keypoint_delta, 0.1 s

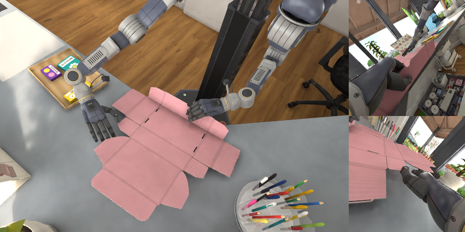R -192 809 399, 25 92 -31, 48 -39 -79, 44, tips 64 89 69, 26 138 104, 4 158 96, -16 136 107, -38 119 90. L 164 772 471, -56 82 -13, 80 58 19, 0, tips 22 -47 120, 22 -62 127, 5 -49 123, -13 -66 119, -28 -86 110. Base. Camera 1554, 10 86 51, 99 -11 0

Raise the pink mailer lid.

R501500493521495509512499513t500500499i500500500m503501498r500499499l500500500 L500502500500501500500501500t495486493i500509497m500508496r501500500l500499500 B500500500
